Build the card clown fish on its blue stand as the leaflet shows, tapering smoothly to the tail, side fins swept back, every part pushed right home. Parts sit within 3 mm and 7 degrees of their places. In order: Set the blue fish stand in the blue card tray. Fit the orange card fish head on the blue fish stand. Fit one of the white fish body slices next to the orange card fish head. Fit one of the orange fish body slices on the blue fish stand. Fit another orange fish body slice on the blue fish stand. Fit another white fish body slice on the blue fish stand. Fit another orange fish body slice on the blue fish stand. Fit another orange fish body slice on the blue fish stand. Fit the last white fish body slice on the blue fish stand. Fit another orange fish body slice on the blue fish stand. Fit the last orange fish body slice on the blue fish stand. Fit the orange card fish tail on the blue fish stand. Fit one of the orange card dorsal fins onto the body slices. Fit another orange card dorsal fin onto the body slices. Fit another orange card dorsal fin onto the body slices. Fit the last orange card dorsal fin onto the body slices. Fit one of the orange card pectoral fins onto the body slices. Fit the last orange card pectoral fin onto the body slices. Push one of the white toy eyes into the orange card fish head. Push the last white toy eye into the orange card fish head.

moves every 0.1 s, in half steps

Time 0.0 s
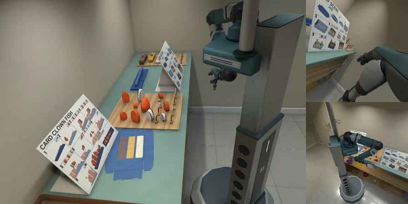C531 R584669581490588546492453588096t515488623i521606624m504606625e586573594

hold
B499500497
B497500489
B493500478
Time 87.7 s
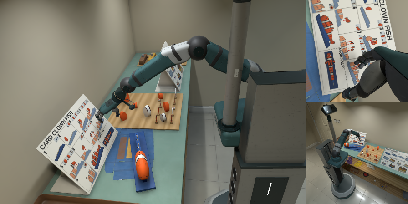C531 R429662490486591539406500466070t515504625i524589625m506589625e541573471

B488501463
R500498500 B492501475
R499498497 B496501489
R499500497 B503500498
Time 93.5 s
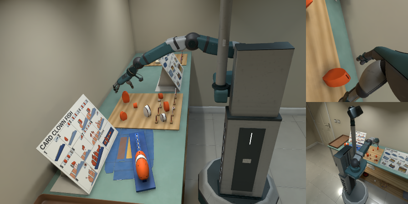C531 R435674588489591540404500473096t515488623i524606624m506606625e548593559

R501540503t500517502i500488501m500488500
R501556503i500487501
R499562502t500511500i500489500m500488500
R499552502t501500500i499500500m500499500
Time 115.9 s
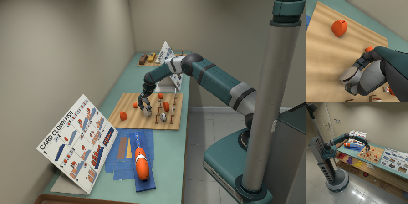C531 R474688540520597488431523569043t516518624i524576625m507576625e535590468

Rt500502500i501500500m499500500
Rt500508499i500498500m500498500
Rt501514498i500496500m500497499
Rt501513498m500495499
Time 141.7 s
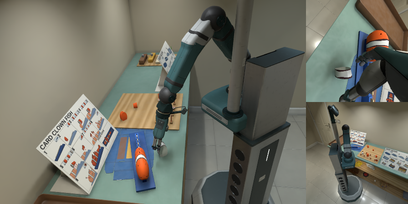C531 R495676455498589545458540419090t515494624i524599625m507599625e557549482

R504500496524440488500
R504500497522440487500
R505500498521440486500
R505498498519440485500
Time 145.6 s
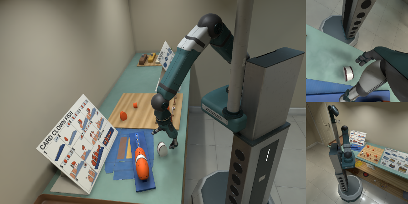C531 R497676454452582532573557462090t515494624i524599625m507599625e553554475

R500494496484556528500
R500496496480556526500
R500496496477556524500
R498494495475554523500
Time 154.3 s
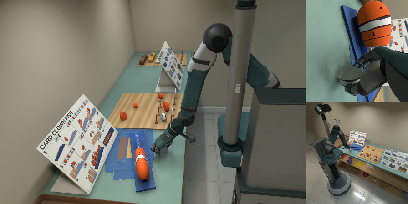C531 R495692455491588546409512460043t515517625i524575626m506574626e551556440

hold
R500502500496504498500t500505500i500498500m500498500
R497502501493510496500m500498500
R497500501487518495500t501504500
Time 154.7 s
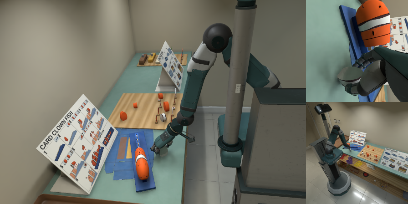C531 R495692455494590544408512462042t515517624i524575626m506574625e551556440

R496500503483524494500
R496502503481526493500
R499502502482526495500
R498502504484524496500
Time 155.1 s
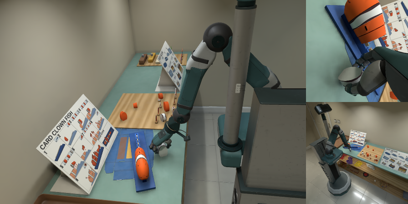C531 R495692455504595531403512478043t515517625i524575626m506575625e552556441

R498502504486522497500
R498502504489518499500
R499502502492512498500
R499502502496506500500
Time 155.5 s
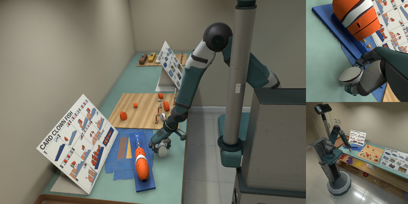C531 R495692455510597522401512491043t515517625i524575626m506575625e552556442

hold
R502502501500500500500
hold
R500498500t501506499i500498499
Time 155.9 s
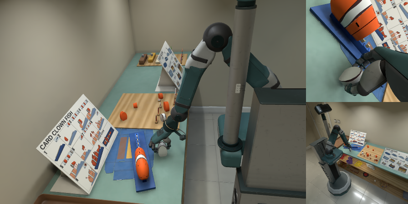C531 R495692455510597521401512492043t515517624i524575626m506575625e552556442

R503478499t501510499i500496499m500495499
R503450499t501515498i499494499m500493498
R503414499
R503388499i499493499m500492498
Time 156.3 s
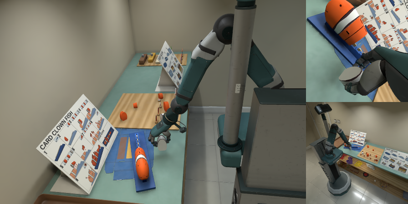C531 R495679455509597522401512491041t516518625i523575626m506575625e560550440

R498376499495508497500
R493380501489518495500
R486406502479532492500
R479438501472546488500
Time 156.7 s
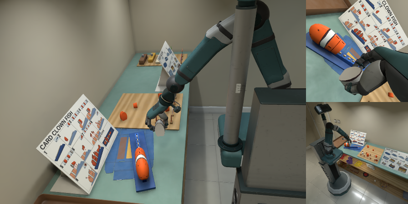C531 R493656454516598508401515508041t516518625i523574625m507574625e576540437

R477468502470554485500
R479488503471558483500
R479498503472558484500
R481500502477558484500
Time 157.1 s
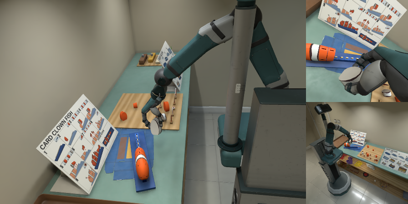C531 R489653453525594478416532543041t516518625i523574625m507574625e572542438

R484500501479558485500
R484502501481558484500
R485502499482558482500
R483502498485560481500
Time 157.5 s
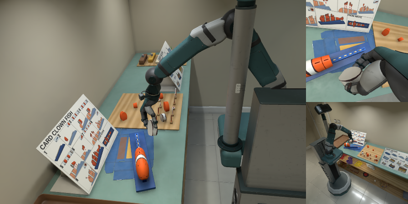C531 R485653452521586454446550568041t516518625i523574625m507574625e566546440

R484500496487560482500
R484502496489560481500
R485502495492560480500
R483502494495560479500
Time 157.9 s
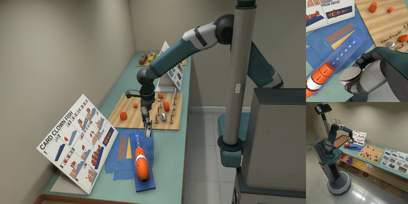C531 R481654451509580440489560579041t516518625i523574625m507574625e559550441

R483500494497560479500
R483500494499562475500
R481498493504560475500
R481498493506558476500t499514497
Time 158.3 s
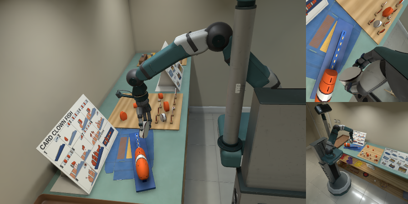C531 R477653449495580440535558574041t516518625i523574625m507574625e552556441

R482498491508558475500
R483498489513558475500
R481498488515558474500
R482500491518556473500
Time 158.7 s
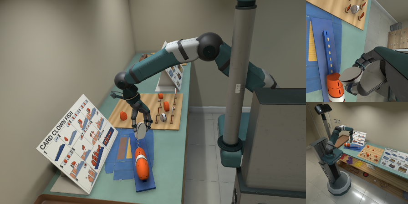C531 R472653448487587452574541554041t514518624i523574625m507575625e544563440

R481504493521554472500
R479510492523552473500
R479530492523546476500
R484548492522538480500
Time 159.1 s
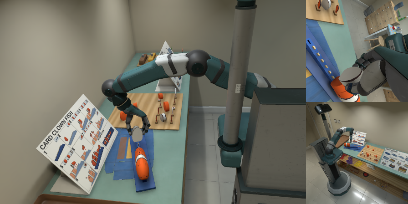C531 R468658446490595472595518527041t514518624i523574625m507575625e534577439

R491556495515524488500t502514498i500494499
R496550500506510496500
R499528502
R502508501500500500500
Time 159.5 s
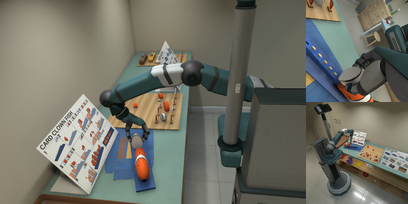C531 R467666446492597477597513520041t515518624i524574625m507574625e529586438

hold
hold
R504518493
R508536488501500498500
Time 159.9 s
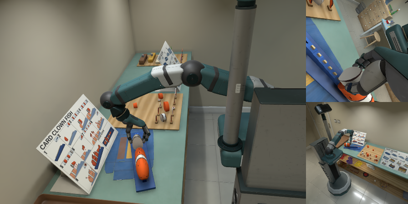C531 R468669445493597477597512521041t515518624i524574625m507574625e529586438

R506544488
R502540492
R502524496
hold
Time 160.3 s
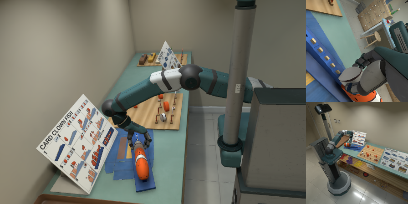C531 R468676444493597478597512521041t515518624i524574625m507574625e528589437

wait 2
R500500500500500500500
R501502498
R503504495
R504506493
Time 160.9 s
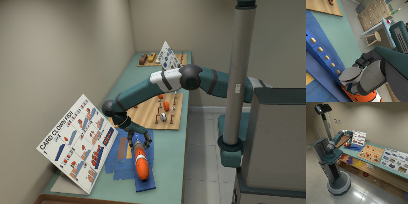C531 R469676443493597478597512521041t515518624i524574625m507574625e528589437

R504508493
R502510496500500500500
R501510498
R500510500
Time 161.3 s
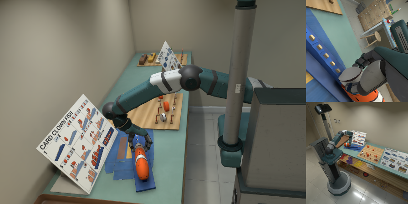C531 R469678442493597478597511521041t515518624i524574625m507574625e528590437

R500510500
R500510500
R502510501
R502510501
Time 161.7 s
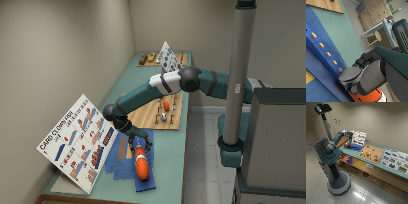C531 R469681442493597478597511521041t515518624i524574625m507574625e527591437

hold
hold
R501500498
hold
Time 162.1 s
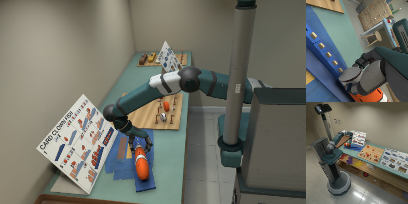C531 R469681442493597478597511521041t515518624i524574625m507574625e527591437

hold
hold
R500500500
hold
Rt501508499i500497499m500496499
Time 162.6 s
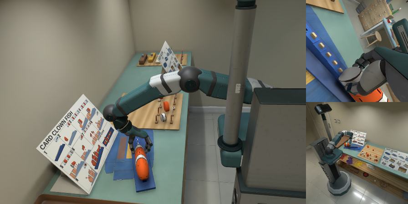C531 R469681442493597478597511521041t516518624i524574625m507574625e527591437

Rt500501500i500499500m500499500
R501500498t500498500i500502500m500502500
Rt500496500i500504500m500504500
Rt500492500i500510500m500509500
Rt500480500i500520500m500520500
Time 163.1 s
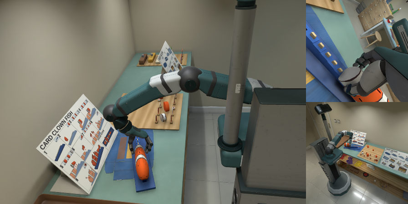C531 R469681442493597478597511521051t515513625i524579625m507579625e527591437

Rt500480500i500518500m500520500
Rt500487499i500512499
Ri500506499
Ri500503500
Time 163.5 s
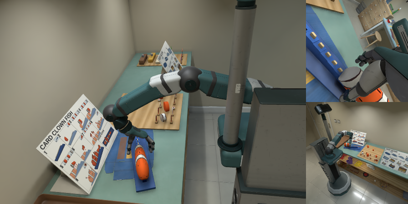C531 R469681442493597478597511521088t515495624i524598625m507599626e527591437

hold
hold
R500488500
R500464500
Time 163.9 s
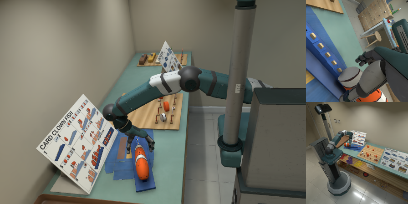C531 R469679442493597478597511521090t515494624i524599625m507599625e527591437

R506444514497498505500
R516438544490490515500
R528452577482480527500
R536478606479470537500
